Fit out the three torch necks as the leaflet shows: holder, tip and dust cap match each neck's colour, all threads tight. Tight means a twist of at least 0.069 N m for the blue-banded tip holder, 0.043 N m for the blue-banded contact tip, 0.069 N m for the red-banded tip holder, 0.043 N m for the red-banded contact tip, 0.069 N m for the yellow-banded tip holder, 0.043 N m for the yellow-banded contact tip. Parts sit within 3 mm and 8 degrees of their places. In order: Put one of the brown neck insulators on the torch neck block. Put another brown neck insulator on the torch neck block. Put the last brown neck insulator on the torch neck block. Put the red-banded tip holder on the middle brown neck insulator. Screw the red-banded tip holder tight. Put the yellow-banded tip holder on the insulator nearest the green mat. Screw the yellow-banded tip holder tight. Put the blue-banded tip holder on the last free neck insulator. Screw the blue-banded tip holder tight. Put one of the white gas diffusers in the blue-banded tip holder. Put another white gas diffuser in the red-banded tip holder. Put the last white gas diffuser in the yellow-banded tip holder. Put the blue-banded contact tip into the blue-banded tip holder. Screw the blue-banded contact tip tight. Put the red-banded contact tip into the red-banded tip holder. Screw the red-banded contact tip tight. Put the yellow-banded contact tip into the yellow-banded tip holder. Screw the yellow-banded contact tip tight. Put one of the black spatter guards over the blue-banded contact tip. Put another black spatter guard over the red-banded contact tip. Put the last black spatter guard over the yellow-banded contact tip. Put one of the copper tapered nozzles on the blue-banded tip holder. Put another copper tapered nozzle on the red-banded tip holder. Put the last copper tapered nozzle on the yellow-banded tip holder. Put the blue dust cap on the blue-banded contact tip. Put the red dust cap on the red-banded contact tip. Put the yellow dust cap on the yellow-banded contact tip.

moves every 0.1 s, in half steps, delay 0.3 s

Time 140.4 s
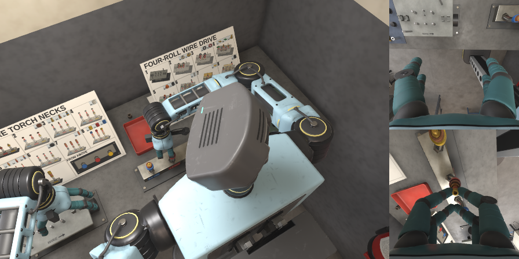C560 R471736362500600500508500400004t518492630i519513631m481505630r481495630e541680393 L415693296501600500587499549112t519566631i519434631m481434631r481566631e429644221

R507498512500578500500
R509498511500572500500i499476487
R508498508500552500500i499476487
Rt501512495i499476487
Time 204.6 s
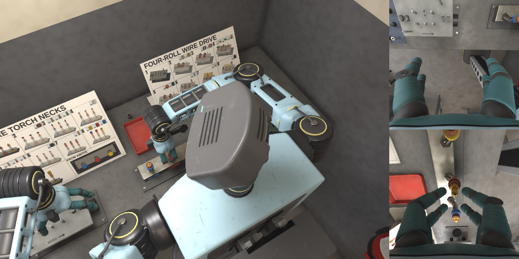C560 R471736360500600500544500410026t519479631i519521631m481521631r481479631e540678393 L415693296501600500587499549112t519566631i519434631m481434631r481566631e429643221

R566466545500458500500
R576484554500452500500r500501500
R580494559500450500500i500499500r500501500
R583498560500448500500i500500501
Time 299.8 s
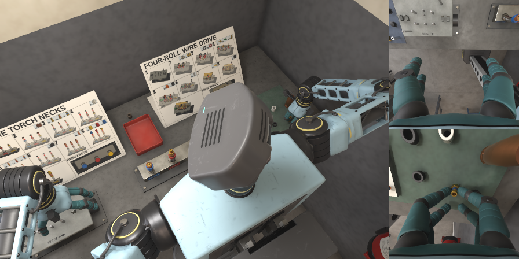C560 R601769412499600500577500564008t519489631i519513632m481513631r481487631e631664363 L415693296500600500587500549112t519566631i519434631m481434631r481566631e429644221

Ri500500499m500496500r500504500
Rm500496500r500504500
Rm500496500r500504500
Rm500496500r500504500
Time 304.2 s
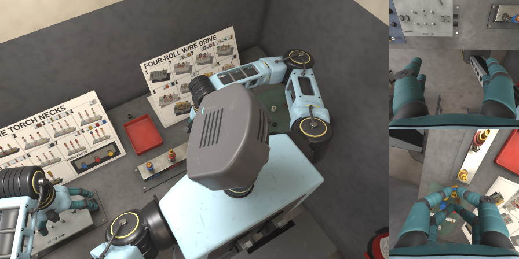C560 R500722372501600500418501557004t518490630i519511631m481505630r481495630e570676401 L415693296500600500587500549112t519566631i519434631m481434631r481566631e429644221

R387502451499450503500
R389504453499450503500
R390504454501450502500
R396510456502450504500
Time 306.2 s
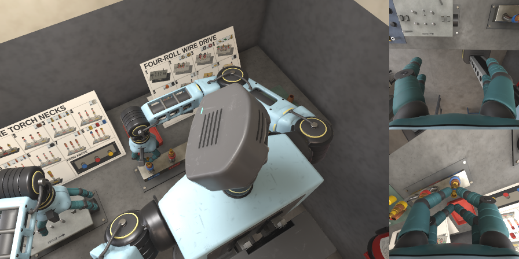C560 R456732355500600500400500492005t518489630i519511630m481506630r481494630e527677385 L415693296501600500587499549112t519566631i519434631m481434631r481566631e429644221

hold
hold
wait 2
R501498497505500496500
R499498494508500494500
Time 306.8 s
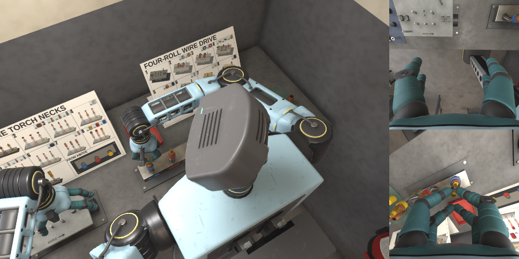C560 R457732356500600500400500492005t518489630i519511630m481506630r481494630e527677386 L415693296501600500587499549112t519566631i519434631m481434631r481566631e429644221

R499500492511500491500
R499500492513500490500
hold
hold
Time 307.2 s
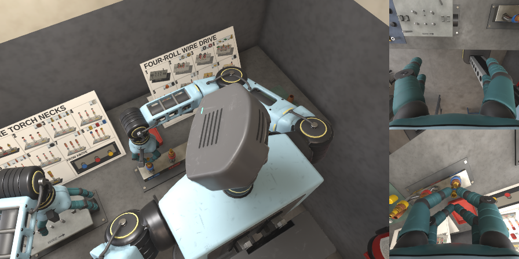C560 R456732355503600503400503492005t518489630i519511630m481506630r481494630e525676384 L415693296501600500587499549112t519566631i519434631m481434631r481566631e429644221

hold
hold
hold
Ri499491496
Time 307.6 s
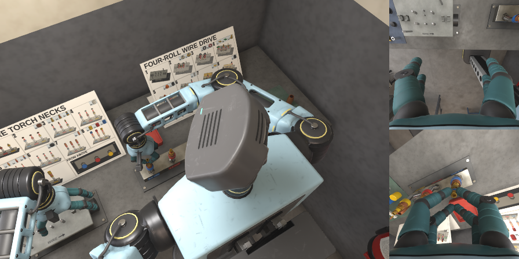C560 R456732354506600507401507492005t518489630i519511630m481506630r481494630e523675382 L415693296501600500587499549112t519566631i519434631m481434631r481566631e429644221

Ri499491496
Ri499491496
Ri499491496
Ri499491496
Ri499491496
R501500497i499491496
R501502497i498492496
Ri498492496
R503502497i498491496
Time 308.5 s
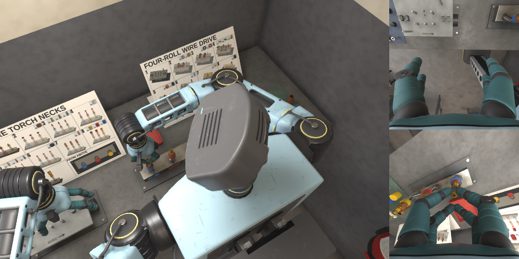C560 R456732355506600507401507492005t518489630i519511630m481506630r481494630e523675382 L415693296501600500587499549112t519566631i519434631m481434631r481566631e429644221

R503502497i498491497
Ri498491497
R502502499i498491497
R502502499i498491496
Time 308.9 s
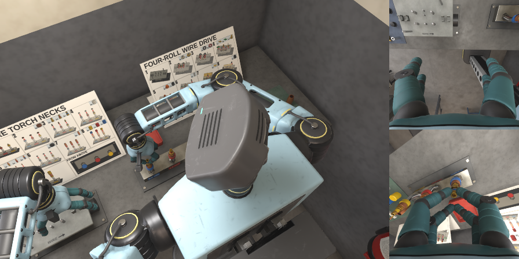C560 R456733354506600507401507492005t518490630i519511630m481506630r481494630e522675382 L415693296501600500587499549112t519566631i519434631m481434631r481566631e429644221

R504502498i498491496
R504502498i498491496
R504502498i498491496
R502504499i498491496
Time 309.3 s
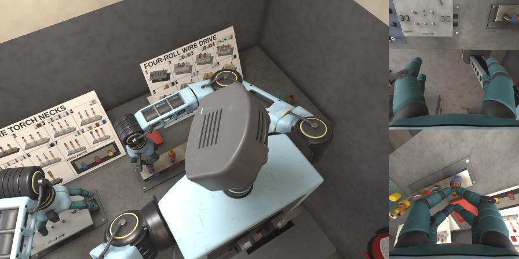C560 R456733354506600507401507492005t518490630i519511630m481506630r481494630e522676382 L415693296501600500587499549112t519566631i519434631m481434631r481566631e429644221

Ri498491496
R502504499i498491496
Ri498491496
R504504498t501506498i498491496
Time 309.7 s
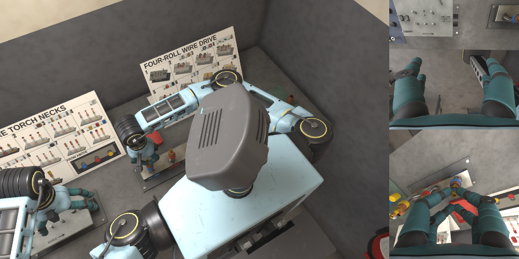C560 R456734354506600507401507492005t518490630i519511630m481506630r481494630e522676382 L415693296501600500587499549112t519566631i519434631m481434631r481566631e429644221

Ri498492497
R504504498i498492497
R502504499t500506498i500491497m500491496r500510496
Rt499505498i500492496m500488494r500513494
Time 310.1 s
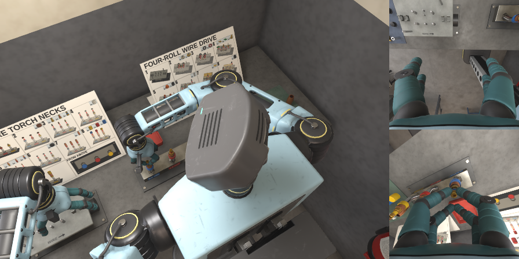C560 R456735354506600507401507492002t519491630i519509630m481506630r481494630e522676381 L415693296501600500587499549112t519566631i519434631m481434631r481566631e429644221

R504498498t499501502i500500502m500498501r500502501
Ri500500502
Rt500502501
Rt500501500i500500501m500498499r500503499
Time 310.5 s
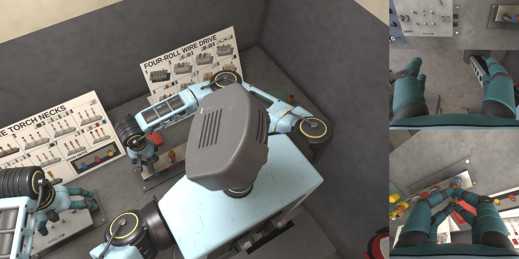C560 R456735354506600507401507492000t518493631i519507630m481507631r481494631e522676381 L415693296501600500587499549112t519566631i519434631m481434631r481566631e429644221

Rt500506498i500493497m500491496r500509496
Rt500509495i500487493m500485492r500515492
Rt500513493i500481490m500480489r500520489
Rt500514492i500479488m500478487r500522487 L502500499
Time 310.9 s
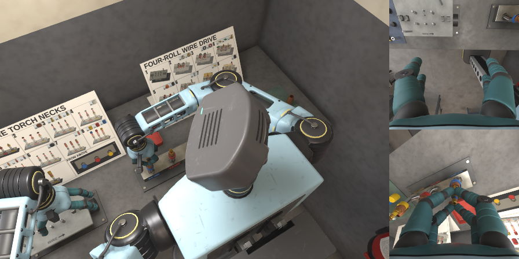C560 R456735354506600507401507492000t518495631i519507631m481506631r481495632e522676381 L415693296501600500587499549112t519566631i519434631m481434631r481566631e429644221

Ri500479488m500477487r500523486 L500502500503500501500
L496506502505500502500t500498501i500504501m500504501r500496501
L493508503508502503500t500494502i500510503m500510503r500490503
L491510504508502503500t500498501i500503501m500503501r500497501
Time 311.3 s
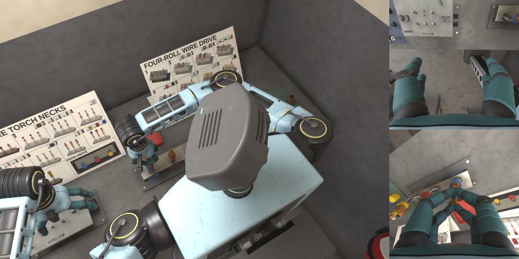C560 R456735354506600507401507492000t518496630i519506630m481505631r481495631e522676381 L415693296501600500587499549112t519566631i519434631m481434631r481566631e429644221

L488512507511502504500t500492502i500513503m500513503r500487503
L484514509513502505500t500501500i500499500m500499500r500501500
L481516511516502506500t500490502i500516503m500516503r500484503
L478518510516502506500t500501498i500495498m500495498r500505498
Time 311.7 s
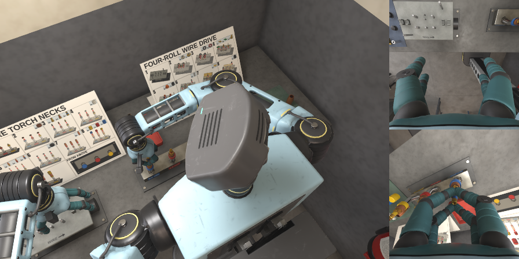C560 R456735354506600507401507492000t518496630i519506630m481504631r481495631e522676381 L413695297499600506588498548101t519560633i519443634m481443634r481557634e430645220

L478520510518502507500t500492501i500513501m500513501r500487501
L479522512518504507500t500503497i500493496m500493496r500507496
L477522512521504508500t500496500i500506500m500506500r500494500
L475524513521504508500t500504498i500492497m500492497r500508497
